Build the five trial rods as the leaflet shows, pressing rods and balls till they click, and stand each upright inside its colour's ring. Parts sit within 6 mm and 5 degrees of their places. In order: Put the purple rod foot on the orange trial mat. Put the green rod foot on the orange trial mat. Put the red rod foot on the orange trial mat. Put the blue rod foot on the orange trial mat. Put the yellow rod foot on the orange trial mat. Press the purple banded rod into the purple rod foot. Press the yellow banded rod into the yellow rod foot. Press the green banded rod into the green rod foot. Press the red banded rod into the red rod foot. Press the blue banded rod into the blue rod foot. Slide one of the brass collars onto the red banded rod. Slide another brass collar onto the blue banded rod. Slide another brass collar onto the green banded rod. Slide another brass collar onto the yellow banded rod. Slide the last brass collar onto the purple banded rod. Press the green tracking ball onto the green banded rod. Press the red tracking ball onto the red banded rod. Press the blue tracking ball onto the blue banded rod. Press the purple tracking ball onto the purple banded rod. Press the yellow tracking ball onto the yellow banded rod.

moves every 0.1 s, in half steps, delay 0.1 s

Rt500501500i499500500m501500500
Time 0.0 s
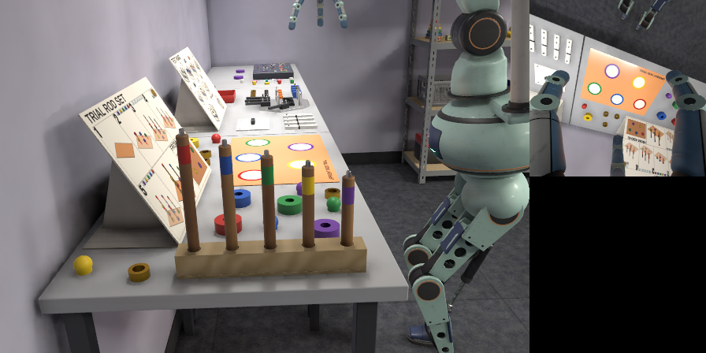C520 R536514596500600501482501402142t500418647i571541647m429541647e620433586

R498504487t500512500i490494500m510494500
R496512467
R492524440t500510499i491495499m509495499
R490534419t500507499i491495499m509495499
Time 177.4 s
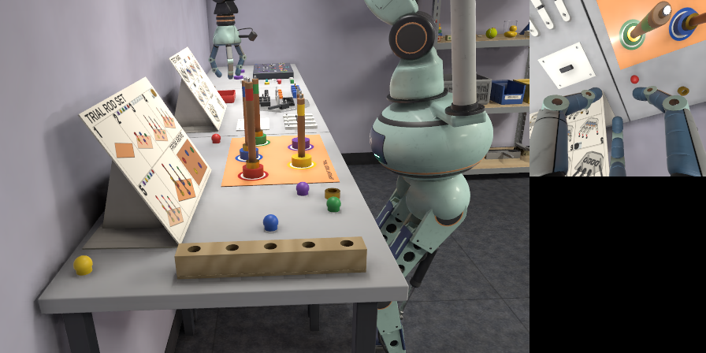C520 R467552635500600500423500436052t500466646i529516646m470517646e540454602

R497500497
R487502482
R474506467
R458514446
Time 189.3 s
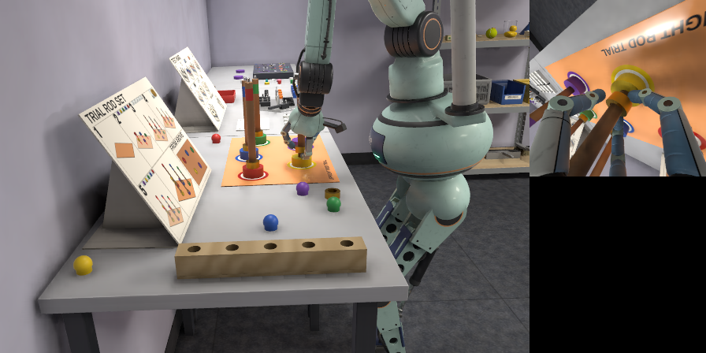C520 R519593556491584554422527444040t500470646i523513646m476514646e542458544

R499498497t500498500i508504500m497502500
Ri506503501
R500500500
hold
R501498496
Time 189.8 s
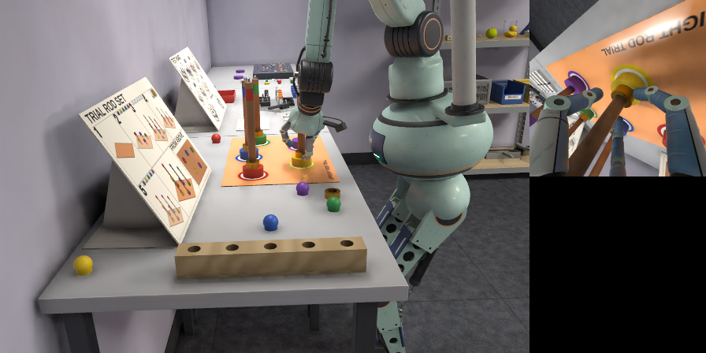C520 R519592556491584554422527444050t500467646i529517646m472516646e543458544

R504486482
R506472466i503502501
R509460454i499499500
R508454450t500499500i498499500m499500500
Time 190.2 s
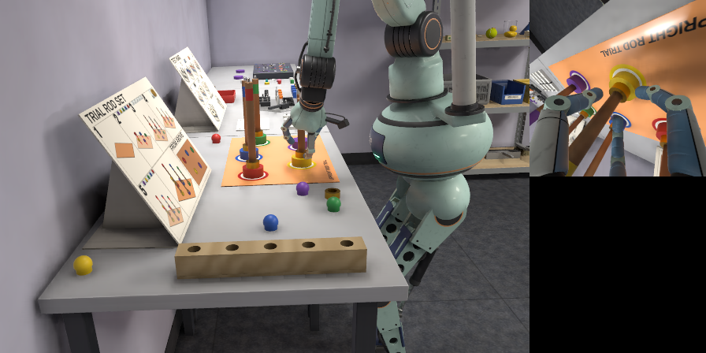C520 R520589552491584554422527444052t500467646i532518647m472517646e546456543

R509452448497504501500
R509452446494510504500i498499500
R509458448488518508500
R511464448485526512500
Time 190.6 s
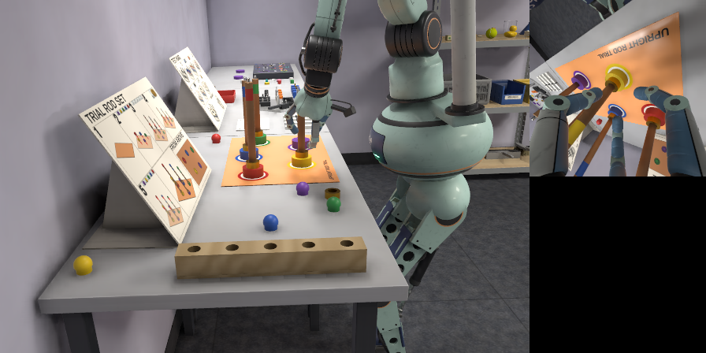C520 R522578539491585551419523447052t500467646i530517647m471517646e553451543

R510470450482530513500
R511476453481530512500
R512484455481530510500
R512490455481532510500
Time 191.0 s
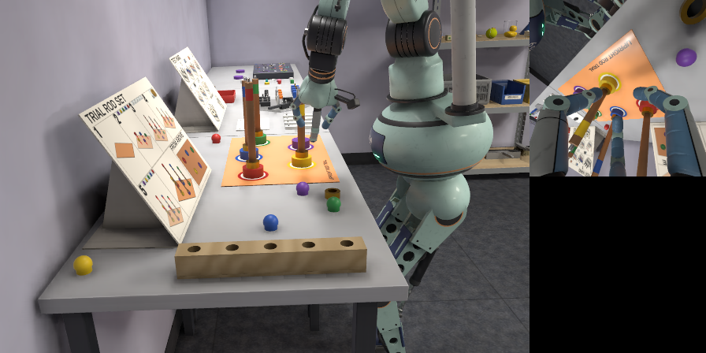C520 R525572528493591541407509464051t500466646i529517647m471517646e558446546

R510494457481532510500
R510498457482532508500
R511504459483532506500
R511508459483532506500
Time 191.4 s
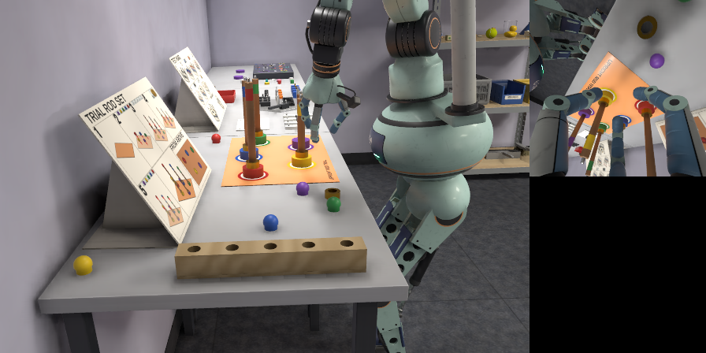C520 R527571519495595531401499486051t500466646i529517647m471517646e561445547

R511514459483532506500
R510518461483534504500
R509524463482534504500
R507528464482534504500
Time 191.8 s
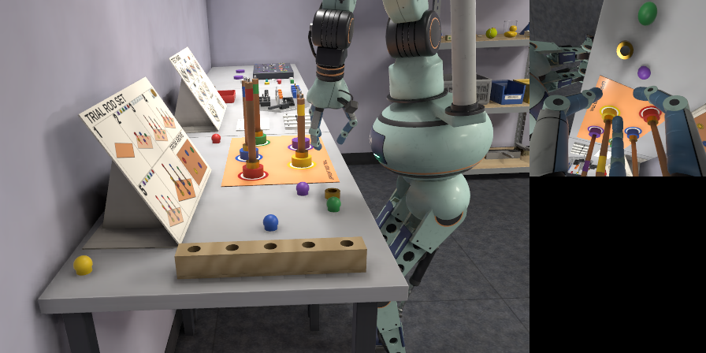C520 R529574511497598521401495509051t500466646i529517647m471517646e560446545

R508536467482534502500
R507542470483534500500
R505550476483532500500
R504556482485530501500
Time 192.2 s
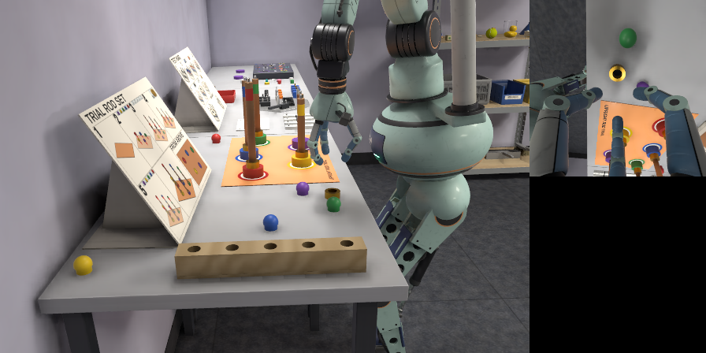C520 R531581503499600509406496535051t500466646i529517647m471517646e558449541

R503554491489522500500
R501548498494512500500
R500528500
R500510500498500499500
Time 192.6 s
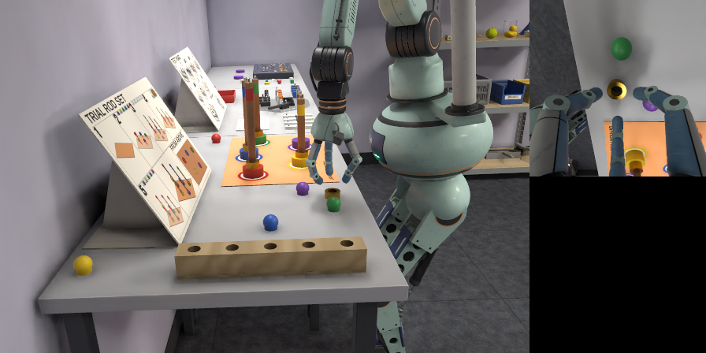C520 R531593500500600501413499550051t500466646i529517647m471517646e553455536

hold
hold
hold
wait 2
R503514497
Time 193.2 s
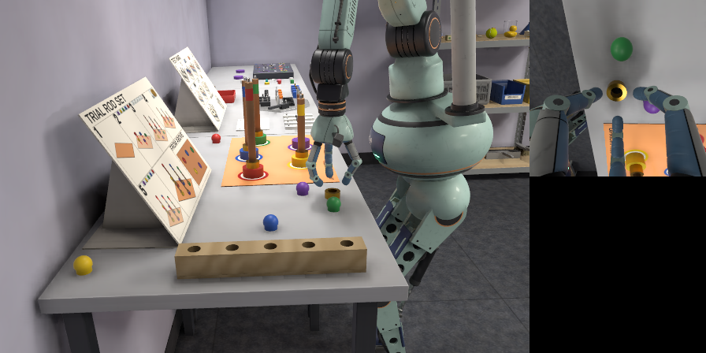C520 R531594500500600500413500550051t500466646i529517647m471517646e552455536

R505528493t500504500i497498500m503498500
R505534493t500503499i495497499m504498499
R503532497t500503500i497499500m503499500
R500528500t500504499i495497498m505497499
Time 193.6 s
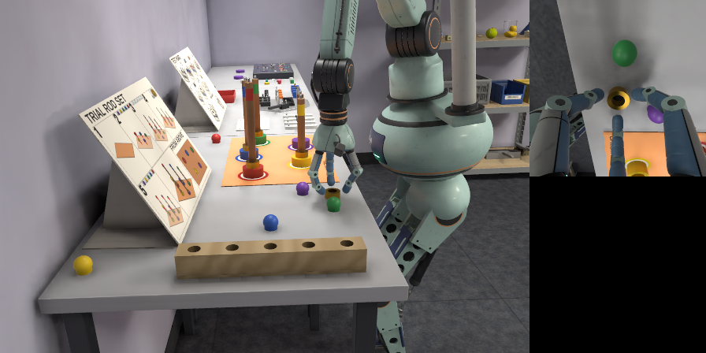C520 R532599499500600500413500550046t500469646i527515646m473515646e551459533

R500522500t500499500i500500501m499500500
R500512500t500504499i494496498m505497498
Rt500499501i502501501m498501501
Rt500509501i493495501m508496501
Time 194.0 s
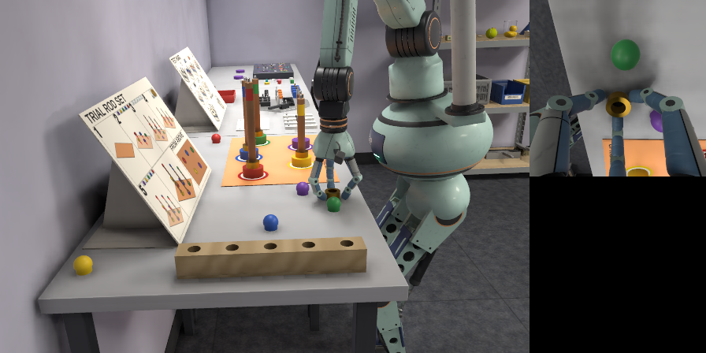C520 R532603499500600500413500550038t500472645i522513645m477513645e549461531

Rt500509501
Rt500501500i498499500m502499500
Rt500503497i493496496m507496496
Rt500508495i487493493m513493493
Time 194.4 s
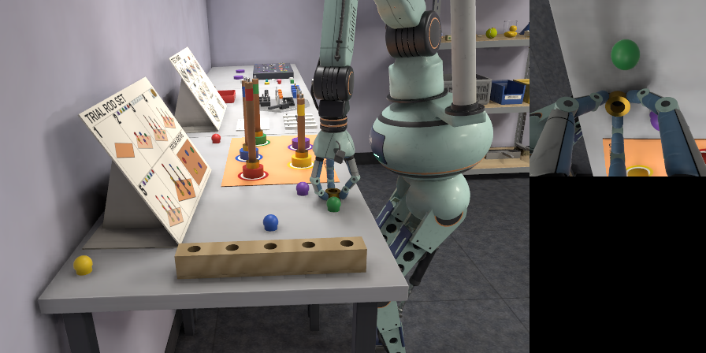C520 R532603499500600500413500550032t500476646i521511646m479512646e549461531

Rt500510495i486493493m514493493
R500504500t500509496i487494494m513493494
R500504500t500508497
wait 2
R501484503500502500500
R499462508500506500500
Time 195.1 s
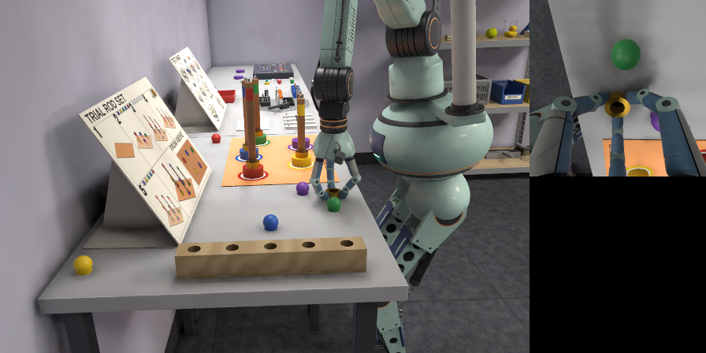C520 R532603499500600500413500550029t500477645i519510645m480511645e549462531

R497438525500516500500
R497422544500526500500
R496418552500532500500
R495418554500536500500
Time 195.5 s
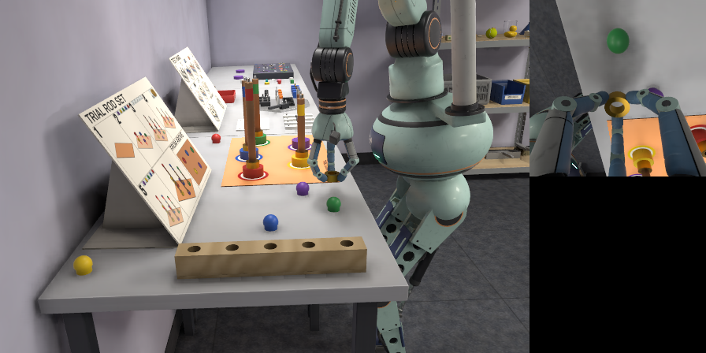C520 R532591504500600500419500559029t500477645i519510645m480511645e554452540

R494422551501538498500
R493424548501538498500
R493430547503538499500
R491434546502538501500
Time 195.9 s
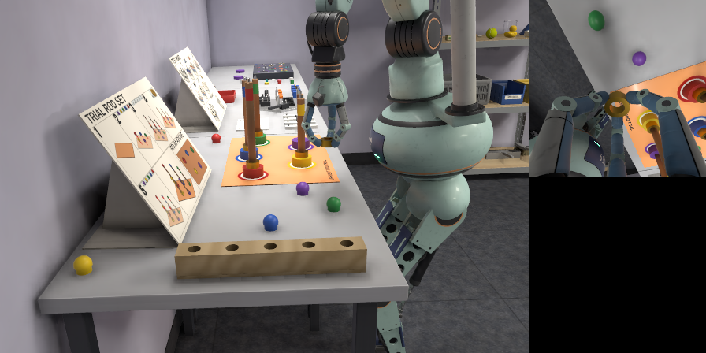C520 R531576514500600499436501577029t500477645i519510645m480511645e562441555

R491436546502538501500
R492440544503536499500
R491440541501538498500
R491442541500538500500
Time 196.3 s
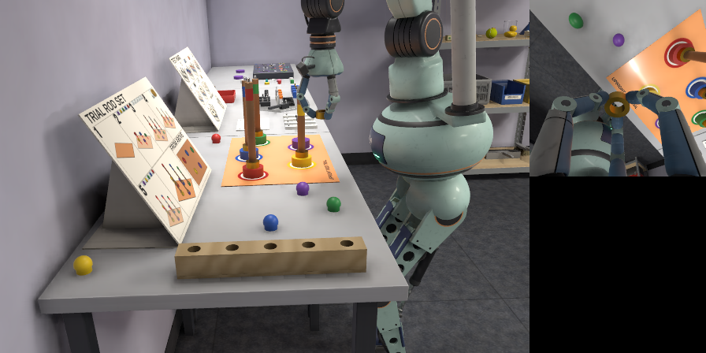C520 R529560526500600500464500593029t500477645i519510645m480511645e572435568

R490444543502538501500
R491446546503536499500
R490448545501536498500
R489450547500538500500
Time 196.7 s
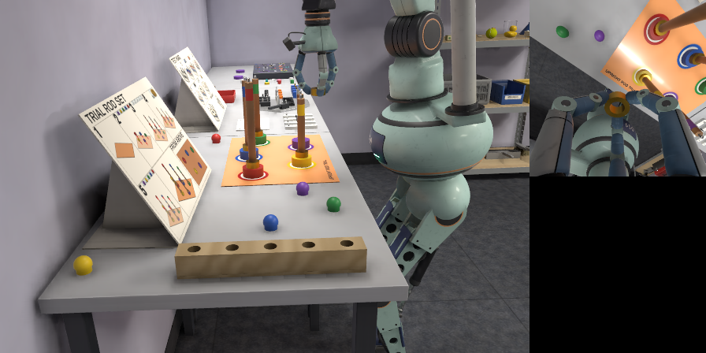C520 R527549534500600500488500599029t500477645i519510645m480511645e581432577

R490452550502538501500
R490454550503536499500
R489458552503536499500
R488460555502538501500
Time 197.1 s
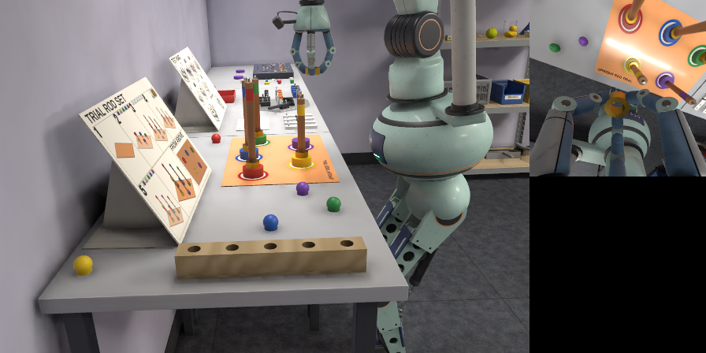C520 R525537546500600499519501598029t500477645i519510645m480511645e590430582

R490466562502536501500
R491472565503536499500
R490478567503536499500
R489486570502536501500
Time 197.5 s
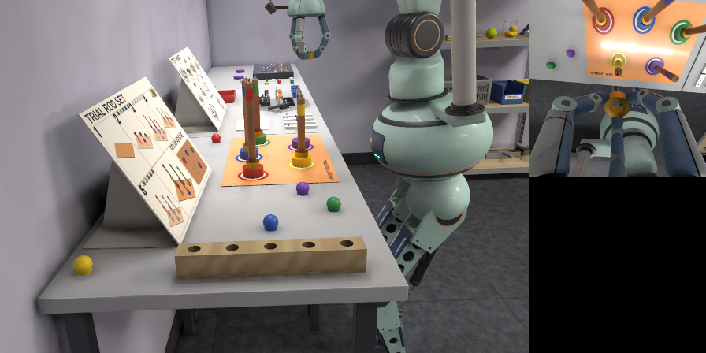C520 R523530559500600500546500589029t500477645i519510645m480511645e597430584

R491496576502538501500
R494506579502538501500
R496516580502538501500
R496528580502538501500
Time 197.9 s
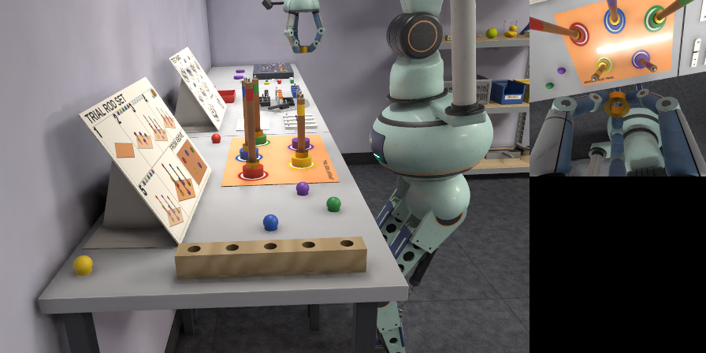C520 R521528575500600499569500572029t500477645i519510645m480511645e600430581

R499542578503536499500
R500556575503536499500
R500574562502536501500
R502586548502532501500
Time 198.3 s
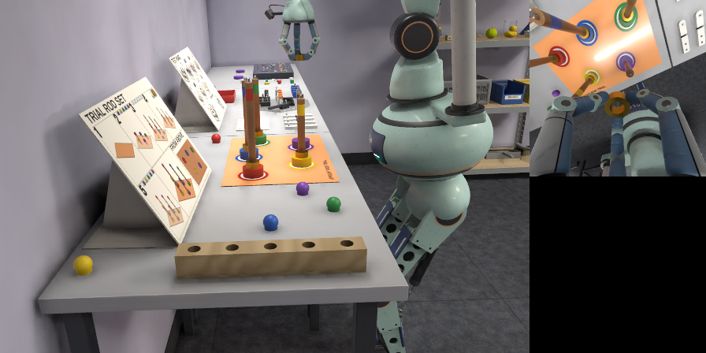C520 R521537592500600499587500550029t500477645i519510645m480511645e594430579

R502576529502522501500
R501556509502510501500
R502532501502504501500i487495495
hold
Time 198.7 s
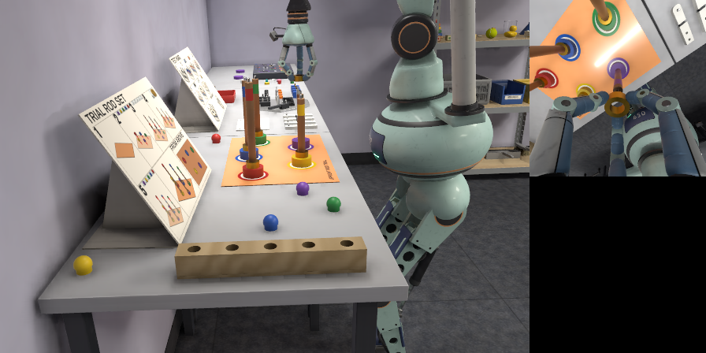C520 R521552599500600499594500534029t500477645i519510645m480511645e583431581

hold
hold
hold
hold
hold
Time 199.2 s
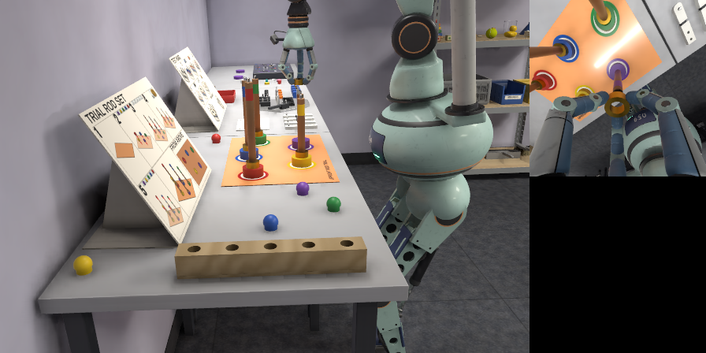C520 R521554599500600500594500534029t500477645i519511645m480511645e582431582

R503512499
R503524499
R503530499
R500526500
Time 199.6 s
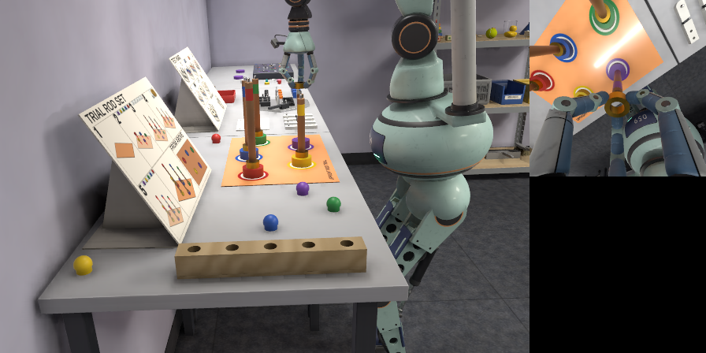C520 R522556599500600500594500534029t500477645i519511645m480511645e580432582

R502522501
R500516500
R500512500
R500510500
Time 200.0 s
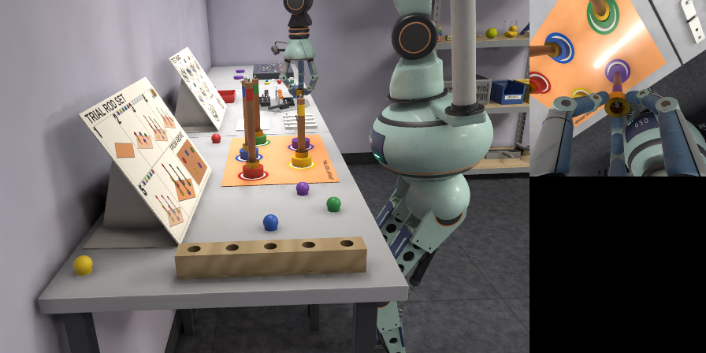C520 R522562599500600500594500534029t500477645i519511645m480511645e576433583

R500506500
R500502500
hold
hold
R500510500497500501500t500505498i491497496m510495496
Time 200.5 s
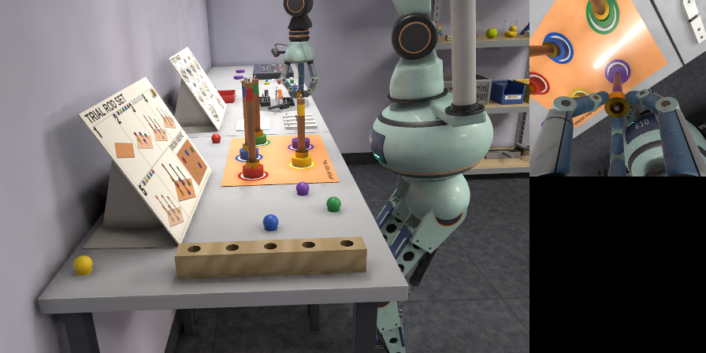C520 R522563599500600500594500534029t500477645i519511645m480511645e575433584

R501520503493500502500t500503499i494498497m508497497
R501524503482500502500t500501500i495499499m506498498
R500526504471500504500t500501500i497499499m505499498
R500526506466500506500t500500499i497500499m504499498
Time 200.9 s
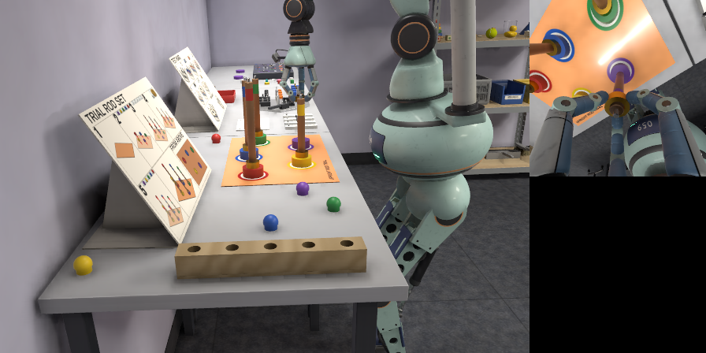C520 R522566599499600493594503534030t500477645i520511645m480511645e571434585

R500526506466500506500t500500499i498500499m503499499
R500528504465500508500
R500530504465500508500t500500501i499500500m503499499
R500530506466500506500i499500500
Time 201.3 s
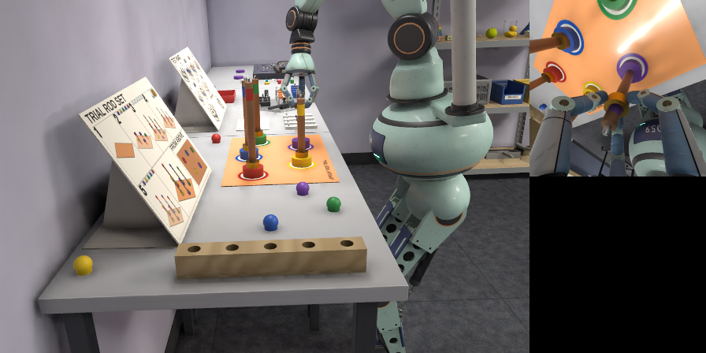C520 R522573599494593465593518531032t500475645i520511645m479512646e562438594

R499530504467500507500
R499540502477500504500i499500500m503499499
R499550502490500503500t500501499m502499499
R500554500497500501500i498499499
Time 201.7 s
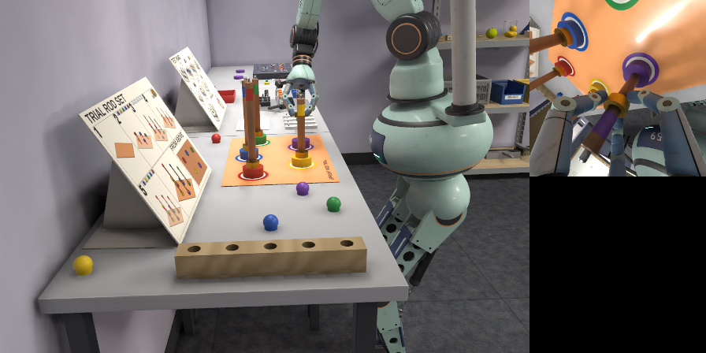C520 R522579599491585447593526527033t500475646i521512646m479512646e552447607

R502554501
R502544501
R500532500i499500500
R500522500
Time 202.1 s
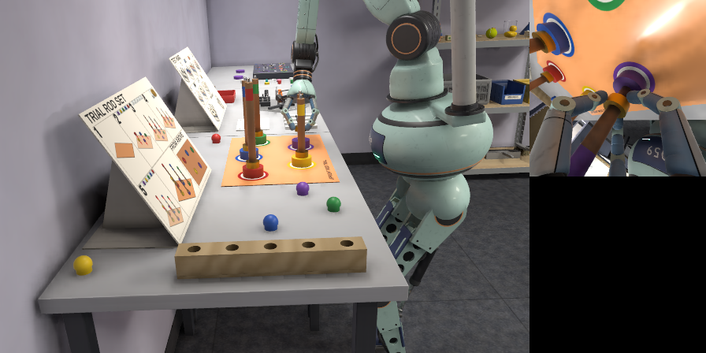C520 R522591599491584446593527526033t500475645i520512645m478512646e544455614

R500518500
R499510502t500501500i498499500
R500504500
Ri502501501m503499499
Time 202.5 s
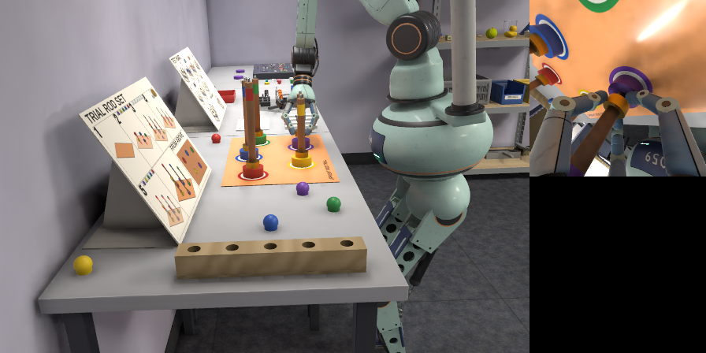C520 R522594600491584446593527526032t500475646i518511645m478512646e542458615

hold
Ri502501501
R500500500i501500500m501499500
R500498500t500499500m499500500
R499496502t500496500i503502500m497501500
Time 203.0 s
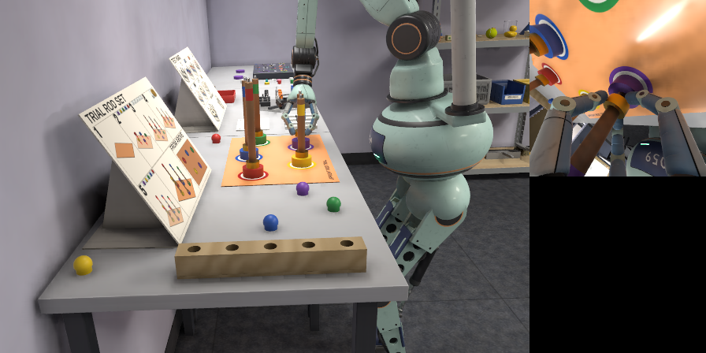C520 R522594599491584446593527526031t500475646i518510645m478513646e542458615

R499494502t500494500i504503500m495502500
R501494503t500494500i508505501m494504500
R500496504t500496501i509505502m496503501
hold
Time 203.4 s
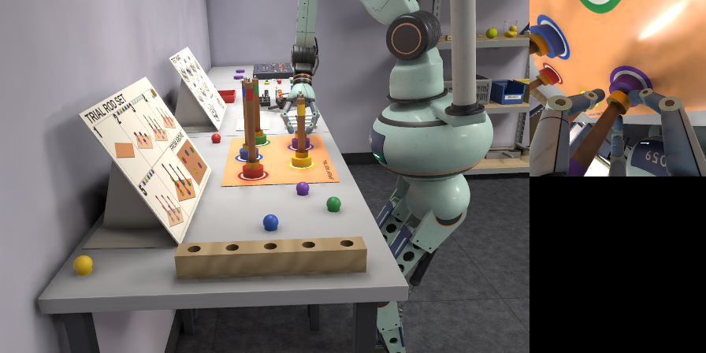C520 R522593600491584446593527526043t500469646i523514645m473515646e542457615

Ri507504502
R500500500i507504502
Ri508504502
R500498500
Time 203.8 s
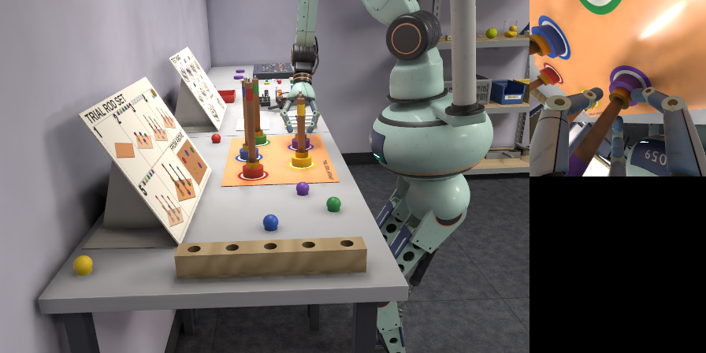C520 R522593600491584446593527526049t500467647i527515646m471517647e543457615

R500478500i507504502
R500454500i507504502
R501426498i499500500
R501406498i496498499
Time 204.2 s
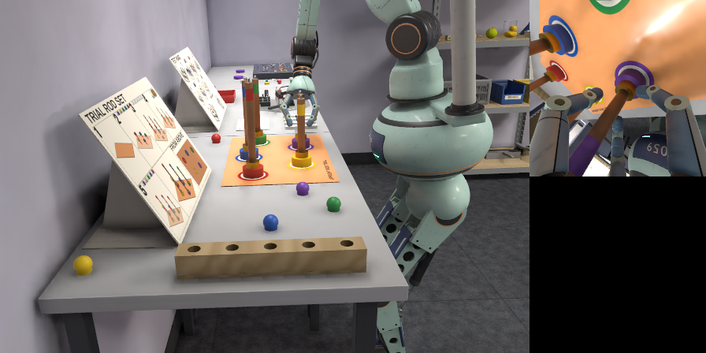C520 R522586600490584447593527526054t500467647i533519648m471517647e546453613

R500396500
R500396500
R500398500
R501408498t500501500i499499500m501499500
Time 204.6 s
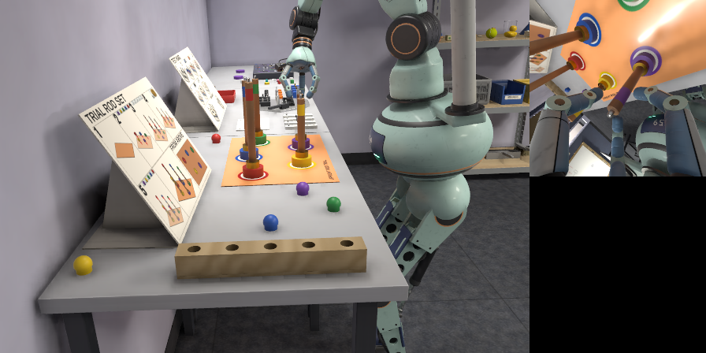C520 R522563600490584447593527526051t500467647i529517647m471517647e561440601

R500428489500496500500i498499500
R501444475501494503500
R502448448504488506500
R504448425508482507500
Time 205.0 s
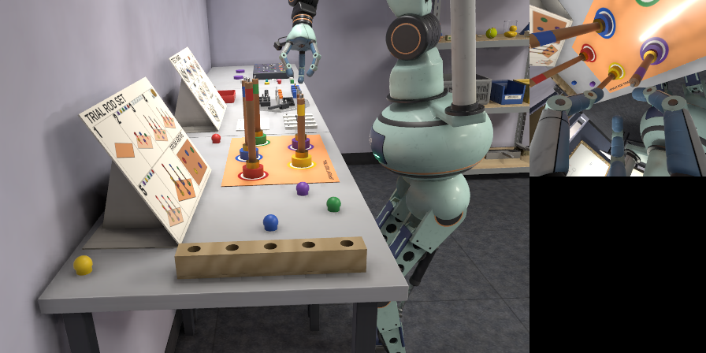C520 R522548596491585448591528529048t500468647i528516647m472516647e574434591

R502454409511478510500
R499464399513476511500
R498480397513474511500
R498492397513472511500
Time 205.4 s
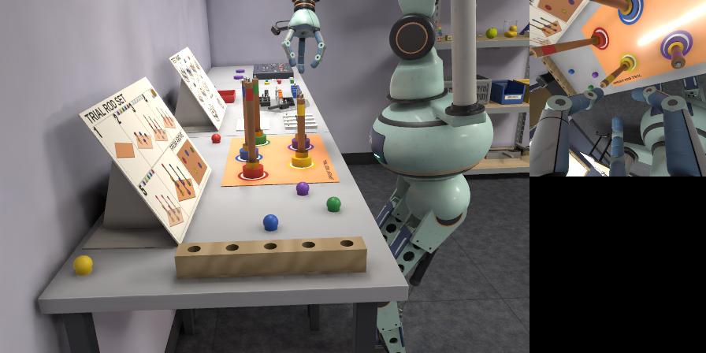C520 R523540576492589456583531547048t500468647i528516647m472516647e589430579

R498504397513472511500
R498514397513470511500
R499522399513468511500
R499528404514468509500
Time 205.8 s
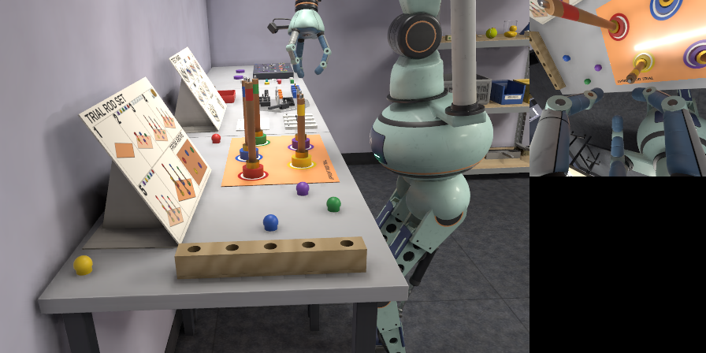C520 R522541554494593464567530568048t500468647i528516647m472516647e595430581

R501532406512470509500
R503536407512468509500
R504540408512468507500
R504542408515468506500
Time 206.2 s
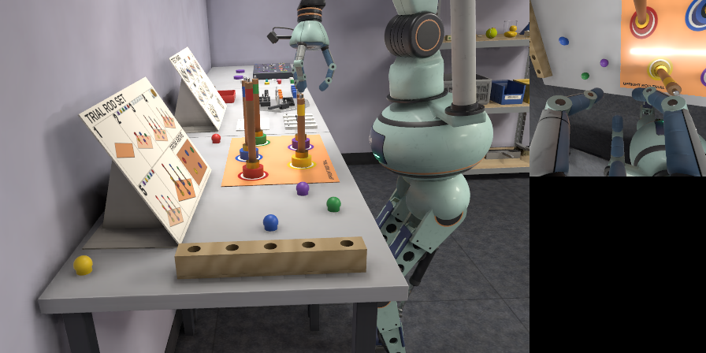C520 R523548534495596473547526584048t500468647i528516647m472516647e586431580

R506544408513466505500
R509548407513466505500
R511550408513468505500
R513552409512468502500
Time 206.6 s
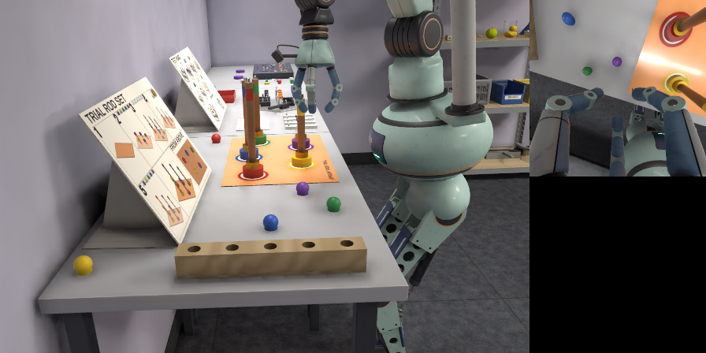C520 R524558515497599484524516596048t500468647i528516647m472516647e573434569

R514556409512468502500
R516560410512468502500
R517564415511470500500
R517570421509474499500
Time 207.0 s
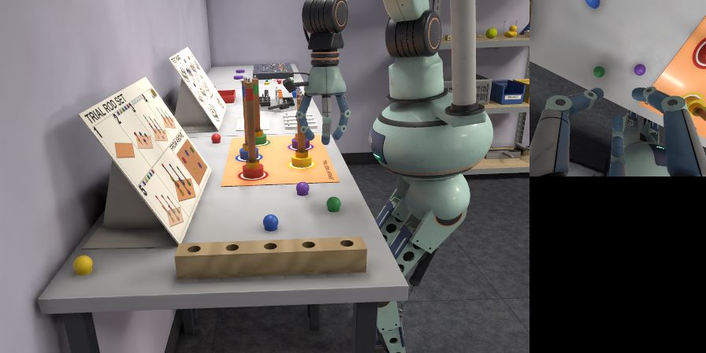C520 R527570495499600494501506600048t500468647i528516647m472516647e562442551

R514578435507476498500
R512582451507480498500
R508570473504488500500
R503552491500494500500
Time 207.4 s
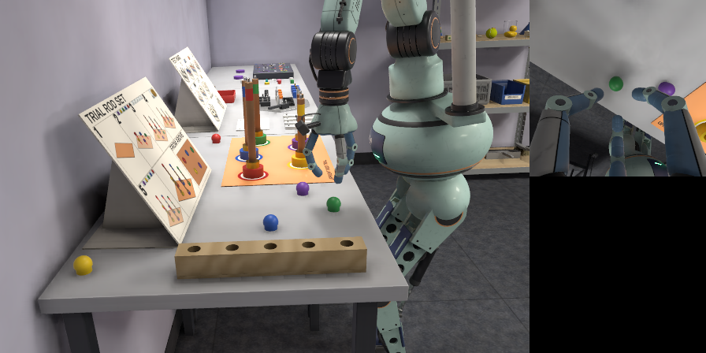C520 R530587483501600501484500599048t500468647i528516647m472516647e556455533

R501528498
hold
hold
hold
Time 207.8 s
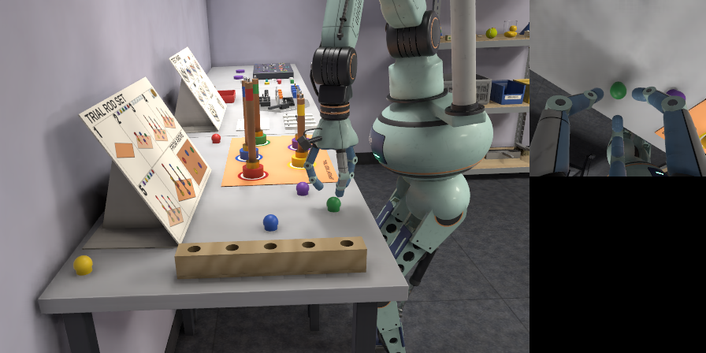C520 R530592482501600500483500598048t500468647i528516647m472516647e554460528

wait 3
R498514499
R497528497t500504500i497498500m504498500
R497532497t500507498i491495497m509495497
R498528499t500503500i497498500m503499500
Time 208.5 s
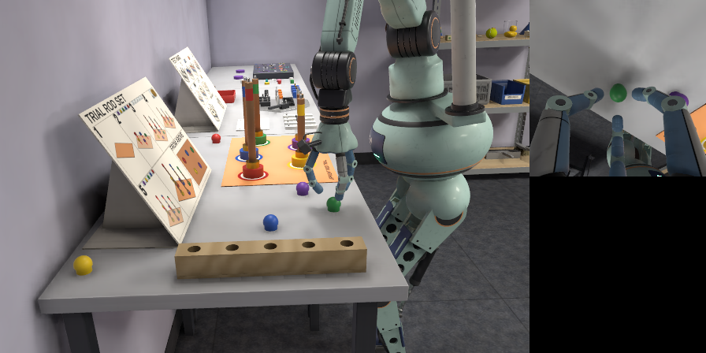C520 R530594482501600500483500598048t500469647i527516647m472516647e553462527

R501526503t500508497i489494496m510494496
R502520501t500498501i502501501m498501501
R500512500t500497501
Rm495503502
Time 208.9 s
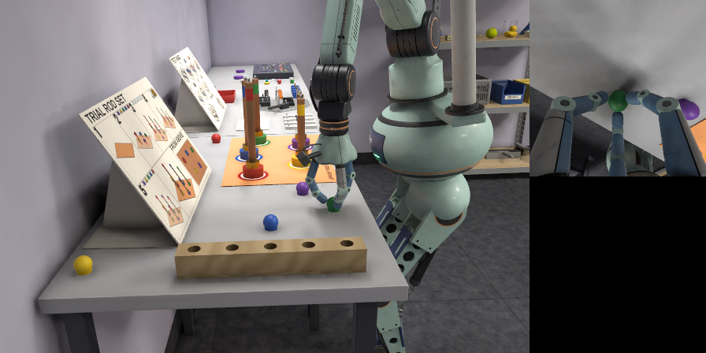C520 R530600482501600500483500598029t500476645i519511645m481511644e551465525

hold
Rt500506500i496497500m504498500
Rt500512500i490494500m510495500
Rt500512500i490494500m510494500
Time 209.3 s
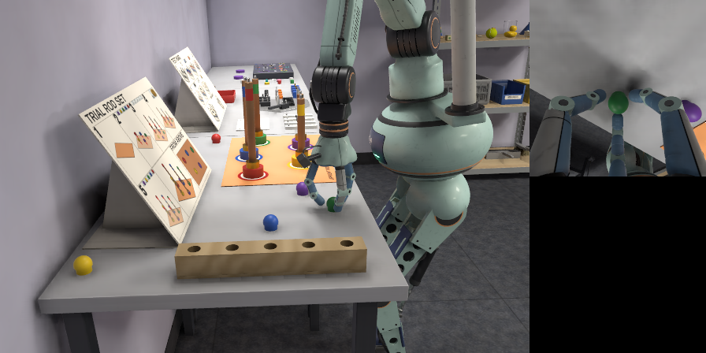C520 R530601482501600500483500598037t500473647i523513646m477513646e551465524

Rt500503500i496498500m505497500
Rt500508495i488493493m512493493
Rt500519489i476486483m524486483
Rt500526484i468482475m532482475
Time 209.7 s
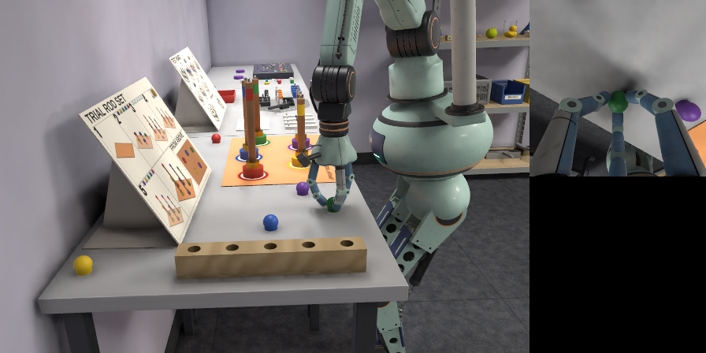C520 R530600482500600500483500598026t500480647i518510647m482510647e551465524

Ri470484477m530483477
Rt500524486
Rt500523486
hold
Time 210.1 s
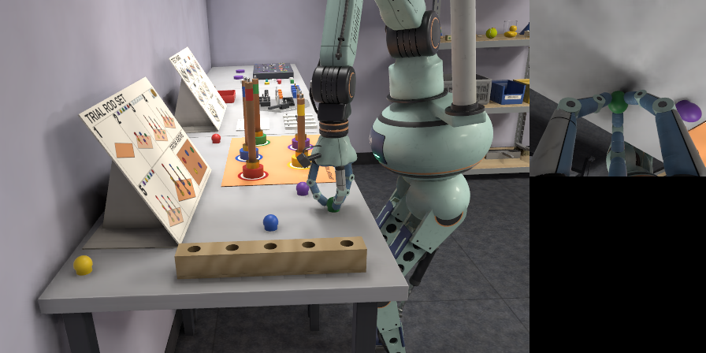C520 R530601482501600500483500598022t500482645i517509646m483510646e551465524

R500498500
R499484502
R497466507
R490452526
